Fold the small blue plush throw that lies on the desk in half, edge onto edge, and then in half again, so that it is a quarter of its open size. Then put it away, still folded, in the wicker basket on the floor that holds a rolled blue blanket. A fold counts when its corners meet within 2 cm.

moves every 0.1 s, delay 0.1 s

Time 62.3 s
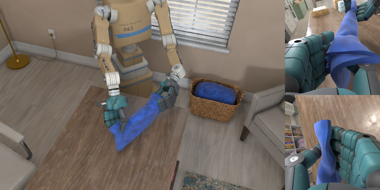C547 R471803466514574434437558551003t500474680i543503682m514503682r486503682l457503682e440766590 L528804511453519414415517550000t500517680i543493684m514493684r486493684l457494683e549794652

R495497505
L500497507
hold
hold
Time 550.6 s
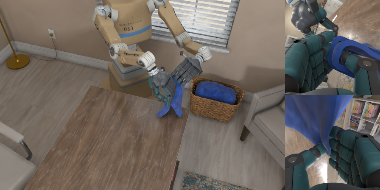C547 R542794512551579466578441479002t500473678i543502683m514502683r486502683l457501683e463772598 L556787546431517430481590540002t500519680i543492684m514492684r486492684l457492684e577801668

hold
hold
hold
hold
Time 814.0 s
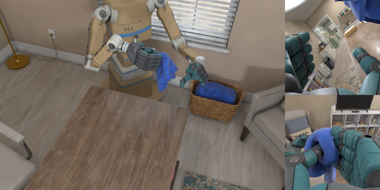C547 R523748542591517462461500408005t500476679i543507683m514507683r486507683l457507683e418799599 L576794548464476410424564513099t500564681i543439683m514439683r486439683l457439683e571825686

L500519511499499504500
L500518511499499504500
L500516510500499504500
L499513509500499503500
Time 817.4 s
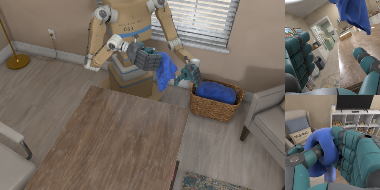C547 R523748542591516462461500408005t500476679i543507683m514507683r486507683l457507683e419799599 L568801560461473412414544524099t500564681i543439683m514439683r486439683l457439683e566834696

L477482517503511511500
L478483516503510510500
L481485514502510508500
L485488511501508506500
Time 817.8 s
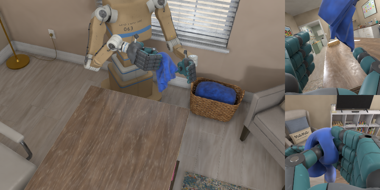C547 R523748542591517462461500408005t500476679i543507683m514507683r486507683l457507683e419799599 L558794567452470417413529540099t500564681i543439683m514439683r486439683l457439683e564835698

L492493507501504503500
L498496503500502501500
hold
hold
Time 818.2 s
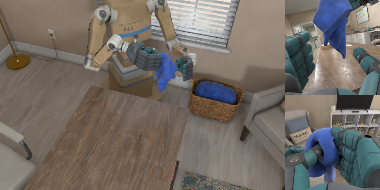C547 R523748542591517462461500408005t500476679i543507683m514507683r486507683l457507683e419799599 L556792569449469420414524545099t500564681i543439683m514439683r486439683l457439683e564835698

hold
hold
hold
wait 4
L501497500t500497500i500504500m500504500r500504500l500504500
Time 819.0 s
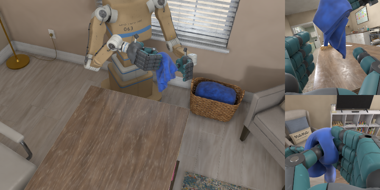C547 R523748542591517462461500408005t500476679i543507683m514507683r486507683l457507683e419799599 L556792569449469420414525545099t500564681i543439683m514439683r486439683l457439683e564835698

L503495498t500492500i500509500m500509500r500509500l500509500
L504494495t500489500i500512500m500512500r500512500l500512500
L504493494t500489500i500512500m500512500r500512500l500512500
L505493494t500489500i500512500m500512500r500512500l500512500
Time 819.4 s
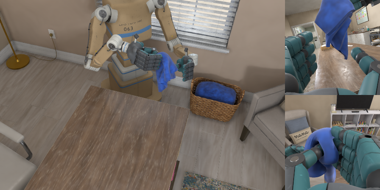C547 R523748542591517462461500408005t500476679i543507683m514507683r486507683l457507683e419799599 L557790566449469420414525546080t500556681i543450683m514450683r486450683l457450683e565833695

L505493494t500488500i500512500m500512500r500512500l500512500
L505492494t500488500i500512500m500512500r500512500l500512500
L505493495t500488500i500505500m500505500r500505500l500505500
L504494496t500495500i500505500m500505500r500505500l500505500
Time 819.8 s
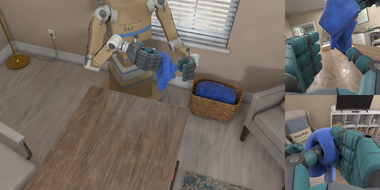C547 R523748542591517462461500408005t500476679i543507683m514507683r486507683l457507683e419799599 L559788563448469420415525546056t500544681i543462684m514462684r486462684l457462684e568831692

L503495497t500494500
L502496499t500497499i500502500m500502500r500502500l500502500
Lt500492498i500503499m500503499r500503499l500503499
Lt500498500i500501500m500501500r500501500l500501500
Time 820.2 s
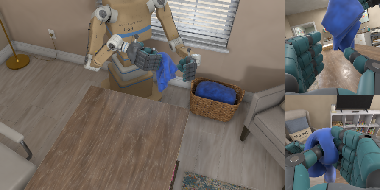C547 R523748542591517462461500408005t500476679i543507683m514507683r486507683l457507683e419799599 L560787562449469420414525546049t500540680i543465683m514465683r486465683l457465683e568829691

Lt500499500
Li500499500m500499500r500499500l500499500
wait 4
L498496498
L496494494
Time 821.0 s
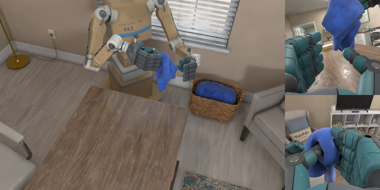C547 R523748542591517462461500408005t500476679i543507683m514507683r486507683l457507683e419799599 L560787561449469420414525545048t500538680i543465683m514465683r486465683l457465683e568829691

L494492491
L494492490
L494491489
L493491488
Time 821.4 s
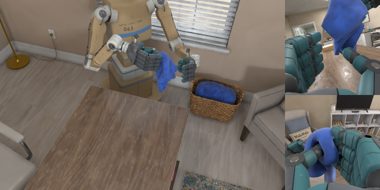C547 R523748542591517462461500408005t500476679i543507683m514507683r486507683l457507683e419799599 L557784556449469420414525546048t500538680i543465683m514465683r486465683l457465683e567827686

L493491489
L494491490
L495492492
L495494494
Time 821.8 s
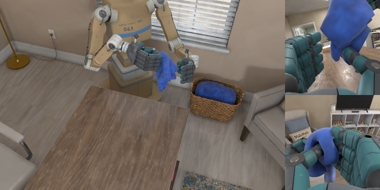C547 R523748542591517462461500408005t500476679i543507683m514507683r486507683l457507683e419799599 L554781551448469420414525546048t500538680i543465683m514465683r486465683l457465683e565824681

L497496497
hold
hold
hold
hold
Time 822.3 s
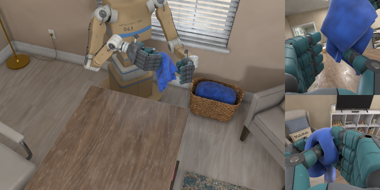C547 R523748542591517462461500408005t500476679i543507683m514507683r486507683l457507683e419799599 L553781550449469420414525545048t500538680i543464683m514464683r486464683l457464683e565823680

hold
L501498502
hold
L501498502
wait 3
Lt500499500i500501500m500501500r500501500l500501500
Lt500495500i500504500m500504500r500504500l500504500
hold
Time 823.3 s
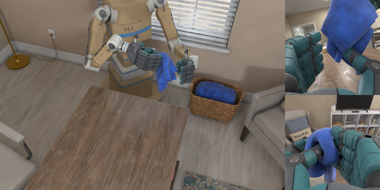C547 R523748542591517462461500408005t500476679i543507683m514507683r486507683l457507683e419799599 L554781550449469420414525545047t500538680i543465683m514465683r486465683l457465683e565823680

Li500504500m500504500r500504500l500504500
Lt500496500i500504500m500504500r500504500l500504500
Lt500496500i500504500m500504500r500504500l500504500
Lt500496500i500504500m500504500r500504500l500504500
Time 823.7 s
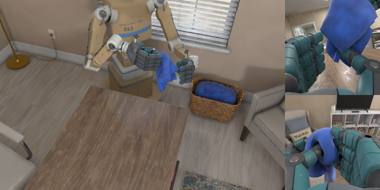C547 R523748542591517462461500408005t500476679i543507683m514507683r486507683l457507683e419799599 L554781550449469420414525545038t500533680i543470683m514470683r486470683l457470683e565823680

Lt500496500i500504500m500504500r500504500l500504500
Lt500496500i500504500m500504500r500504500l500504500
Lt500496500i500504500m500504500r500504500l500504500
Lt500496500i500504500m500504500r500504500l500504500
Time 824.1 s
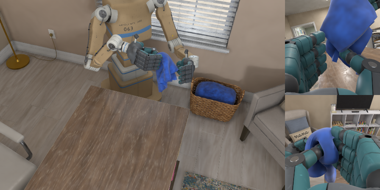C547 R523748542591517462461500408005t500476679i543507683m514507683r486507683l457507683e419799599 L554781550449469420414525545029t500529680i543474683m514474683r486474683l457474683e565823680

Lt500496500i500504500m500504500r500504500l500504500
Lt500496500i500504500m500504500r500504500l500504500
Lt500496500i500504500m500504500r500504500l500504500
Lt500496500i500504500m500504500r500504500l500504500
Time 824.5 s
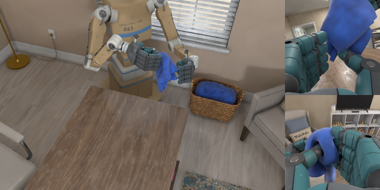C547 R523748542591517462461500408005t500476679i543507683m514507683r486507683l457507683e419799599 L554781550449469420414525545020t500525680i543479683m514479683r486479683l457479683e565823680

Lt500496500i500504500m500504500r500504500l500504500
Lt500496500i500504500m500504500r500504500l500504500
Lt500496500i500504500m500504500r500504500l500504500
Lt500496500i500504500m500504500r500504500l500504500
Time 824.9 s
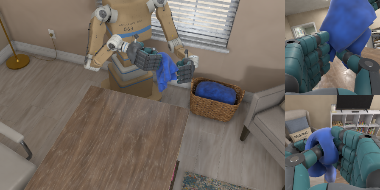C547 R523748542591517462461500408005t500476679i543507683m514507683r486507683l457507683e419799599 L554781550449469420414525545012t500522680i543484683m514484683r486484683l457484683e565823680

Lt500496500i500504500m500504500r500504500l500504500
Lt500496500i500504500m500504500r500504500l500504500
Lt500496500i500504500m500504500r500504500l500504500
Lt500496500i500504500m500504500r500504500l500504500
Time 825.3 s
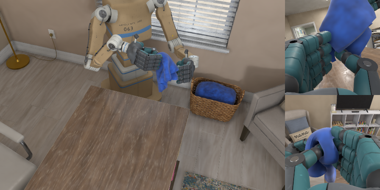C547 R523748542591517462461500408005t500476679i543507683m514507683r486507683l457507683e419799599 L554781550449469420414525545004t500518680i543488683m514488683r486488683l457488683e565823680

Lt500496500i500504500m500504500r500504500l500504500
Lt500496500i500504500m500504500r500504500l500504500
Lt500498500i500504500m500504500r500504500l500504500
Lt500500499i500505500m500505500r500505500l500505500
Lt500496498i500502499m500502499r500502499l500502499
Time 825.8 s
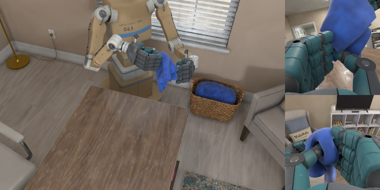C547 R523748542591517462461500408005t500476679i543507683m514507683r486507683l457507683e419799599 L554781550449469420414525545000t500517681i543492684m514492684r486492684l457492684e565823680

Lt500486494i500505497m500505497r500505497l500505497
Lt500477490i500508496m500508496r500508496l500508496
Lt500473487i500510495m500510495r500510495l500510495
hold
Lt500475488
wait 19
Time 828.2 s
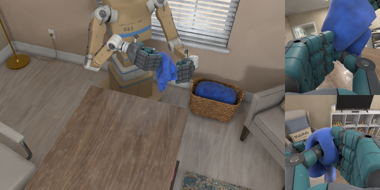C547 R523748542591517462461500408005t500476679i543507683m514507683r486507683l457507683e419799599 L554781550449469420414525545000t500514680i543493683m514493683r486493683l457493683e565823680

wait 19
Lt500481490i500506497m500506497r500506497l500506497
Lt500501498i500489501m500489501r500489501l500489501
Lt500526501i500471502m500471502r500471502l500471502
Lt500536501i500464501m500464501r500464501l500464501
Li500473500r500473500l500473500
Lt500524500i500483499m500482499r500483499l500483499
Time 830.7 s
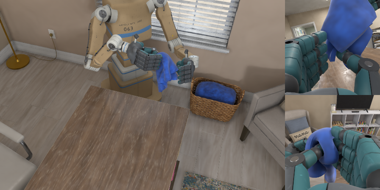C547 R523748542591517462461500408005t500476679i543507683m514507683r486507683l457507683e419799599 L554781550449469420414525545043t500534681i543465685m514465685r486465685l457465685e565823680

Li500491499m500491499r500491499l500491499
hold
hold
Lt500502500
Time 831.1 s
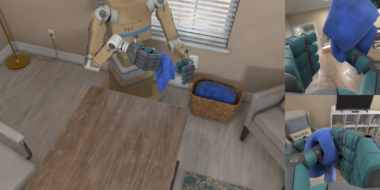C547 R523748542591517462461500408005t500476679i543507683m514507683r486507683l457507683e419799599 L554781550449469420414525545071t500550681i543453684m514453684r486453684l457453684e565823680

Li500499500m500499500r500499500l500499500
hold
L502500505
L507505512
L511510517
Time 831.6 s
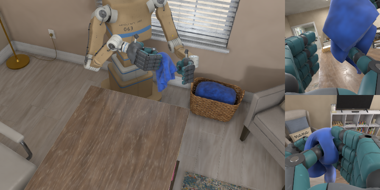C547 R523748542591517462461500408005t500476679i543507683m514507683r486507683l457507683e419799599 L555782551449469420414525545073t500551681i543452684m514452684r486452684l457452684e566824682

L512512520
L511512520
L507515519
L500517517499502501500
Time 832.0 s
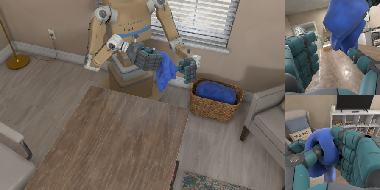C547 R523748542591517462461500408005t500476679i543507683m514507683r486507683l457507683e418799599 L560789559449469420414525545073t500551681i543452684m514452684r486452684l457452684e568829689

L493518514499503501500
L488518511499503501500
L485518510499504501500
L484518511499504500500
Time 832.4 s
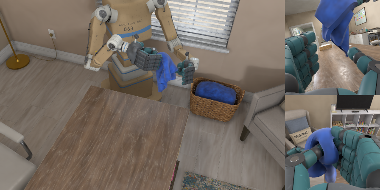C547 R523748542591517462461500408005t500476679i543507683m514507683r486507683l457507683e419799599 L555797564446467423416524549073t500551681i543452684m514452684r486452684l457452684e564833693

L485519511499504500500
L486518510499503501500
L488516509499503501500
L491511507
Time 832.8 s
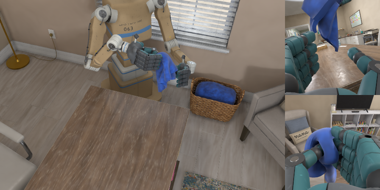C547 R523748542591517462461500408005t500476679i543507683m514507683r486507683l457507683e419799599 L549806568443466425418524552073t500551681i543452684m514452684r486452684l457452684e559836696

L495504504500502500500
hold
hold
hold
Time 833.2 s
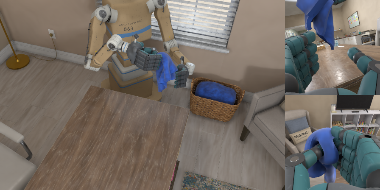C547 R523748542591517462461500408005t500476679i543507683m514507683r486507683l457507683e419799599 L548807569442466426419524553073t500551681i543452684m514452684r486452684l457452684e558836696

hold
hold
hold
hold
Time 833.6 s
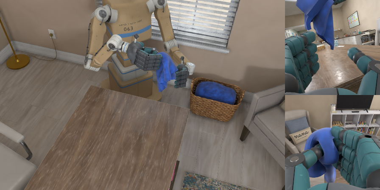C547 R523748542591517462461500408005t500476679i543507683m514507683r486507683l457507683e419799599 L548807569442466426419524553073t500551681i543452684m514452684r486452684l457452684e558836696

hold
hold
hold
hold
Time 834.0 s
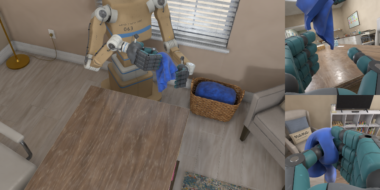C547 R523748542591517462461500408005t500476679i543507683m514507683r486507683l457507683e419799599 L548807569442466426419524553073t500551681i543452684m514452684r486452684l457452684e558836696

hold
hold
hold
hold
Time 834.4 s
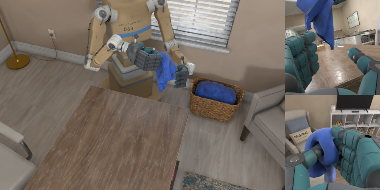C547 R523748542591517462461500408005t500476679i543507683m514507683r486507683l457507683e419799599 L548807569442466426419524553073t500551681i543452684m514452684r486452684l457452684e558836696

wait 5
L496498492499501500500
L492499483498502501500
L490498478498503502500
L490499477498503502500
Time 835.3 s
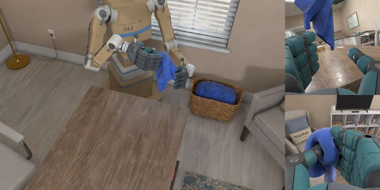C547 R523748542591517461461500408005t500476679i543507683m514507683r486507683l457507683e419799599 L546808564440464428420524555073t500551681i543452684m514452684r486452684l457452684e558832688

L489497477498503502500
L489496478498502501500
L488493482499501501500
L487491485
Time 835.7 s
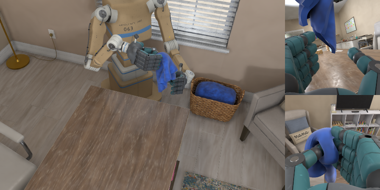C547 R523748542591517461461500408005t500476679i543507683m514507683r486507683l457507683e419799599 L541807553438459432421524557073t500551681i543452684m514452684r486452684l457452684e557824677

L490491490500500500500
L493492494
L494492495
L493492495
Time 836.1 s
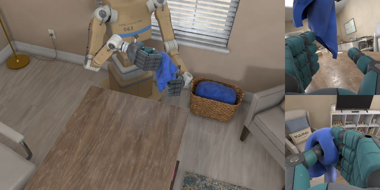C547 R523748542591517461461500408005t500476679i543507683m514507683r486507683l457507683e419799599 L536804548438459433422524557073t500551681i543452684m514452684r486452684l457452684e555821673

L493491495
L493492496
L496495499
hold
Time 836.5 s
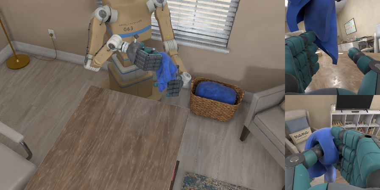C547 R523748542591517462461500408005t500476679i543507683m514507683r486507683l457507683e419799599 L533802545438459433422524557073t500551681i543452684m514452684r486452684l457452684e554819670

hold
hold
hold
hold
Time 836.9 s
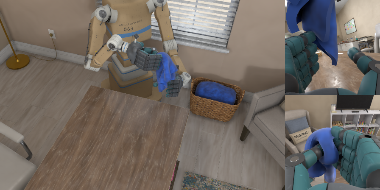C547 R523748542591517462461500408005t500476679i543507683m514507683r486507683l457507683e419799599 L534802545438459433422523557073t500551681i543452684m514452684r486452684l457452684e554819671

hold
hold
hold
hold
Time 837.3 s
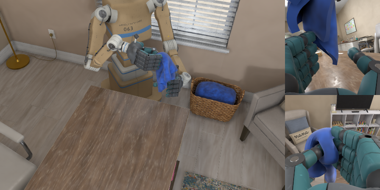C547 R523748542591517462461500408005t500476679i543507683m514507683r486507683l457507683e419799599 L533802545438459433422523557073t500551681i543452684m514452684r486452684l457452684e554819671

hold
Lt500499500i500501500m500501500r500501500l500501500
L499496501t500495500i500505500m500505500r500505500l500505500
L499495499
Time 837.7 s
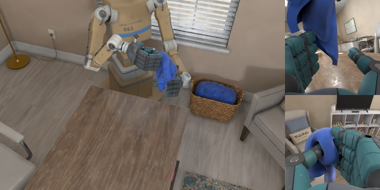C547 R523748542591517462461500408005t500476679i543507683m514507683r486507683l457507683e419799599 L533802545438459433422523557072t500550681i543453684m514453684r486453684l457453684e554819670

L498495498t500495500i500505500m500505500r500505500l500505500
L498495498t500495500i500505500m500505500r500505500l500505500
L498495499t500495500i500505500m500505500r500505500l500505500
L499495499t500495500i500505500m500505500r500505500l500505500
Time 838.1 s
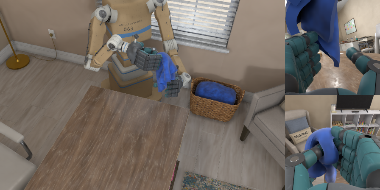C547 R523748542591517462461500408005t500476679i543507683m514507683r486507683l457507683e419799599 L533801543438459433422523557061t500545681i543459684m514459684r486459684l457459684e554817668

Lt500495500i500505500m500505500r500505500l500505500
Lt500495500i500506500m500506500r500506500l500506500
Lt500495500i500506500m500506500r500506500l500506500
Lt500494500i500506500m500506500r500506500l500506500
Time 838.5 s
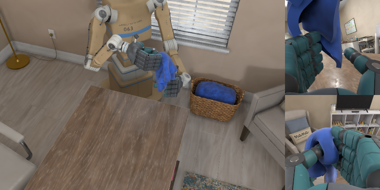C547 R523748542591517462461500408005t500476679i543507683m514507683r486507683l457507683e419799599 L533800542438459433422524557050t500541681i543465684m514465684r486465684l457465684e554816668

Lt500494500i500506500m500506500r500506500l500506500
Lt500494500i500506500m500506500r500506500l500506500
Lt500494500i500506500m500506500r500506500l500506500
Lt500494500i500506500m500506500r500506500l500506500
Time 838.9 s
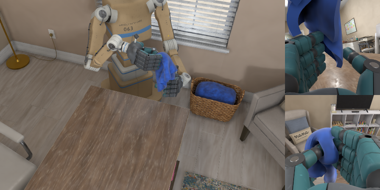C547 R523748542591517462461500408005t500476679i543507683m514507683r486507683l457507683e419799599 L533800542438459433422523557037t500535681i543472684m514472684r486472684l457472684e554816668

Lt500494500i500506500m500506500r500506500l500506500
Lt500494500i500506500m500506500r500506500l500506500
Lt500494500i500506500m500506500r500506500l500506500
Lt500494500i500506500m500506500r500506500l500506500
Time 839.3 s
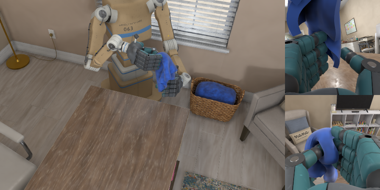C547 R523748542591517462461500408005t500476679i543507683m514507683r486507683l457507683e419799599 L533800542438459433422523557024t500529681i543479684m514479684r486479684l457479684e554816668

Lt500494500i500506500m500506500r500506500l500506500
Lt500494500i500506500m500506500r500506500l500506500
Lt500494500i500506500m500506500r500506500l500506500
Lt500494500i500506500m500506500r500506500l500506500
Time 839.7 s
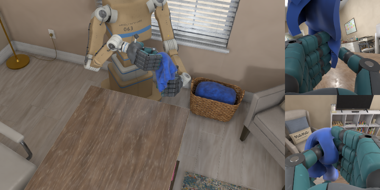C547 R523748542591517462461500408005t500476679i543507683m514507683r486507683l457507683e419799599 L533800542438459433422523557011t500523681i543486684m514486684r486486684l457486684e554816668

Lt500494500i500506500m500506500r500506500l500506500
Lt500494500i500506500m500506500r500506500l500506500
Lt500494500i500506500m500506500r500506500l500506500
Lt500494500i500506500m500506500r500506500l500506500
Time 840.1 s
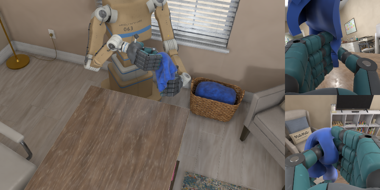C547 R523748542591517462461500408005t500476679i543507683m514507683r486507683l457507683e419799599 L533800542438459433422523557001t500519681i543492684m514492684r486492684l457492684e554816668

Lt500493497i500504498m500504498r500504498l500503498
Lt500482492i500508496m500508496r500508496l500508496
Lt500473487i500512494m500512494r500512494l500512494
Lt500471486i500513494m500513494r500513494l500513494
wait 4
L499497504
hold
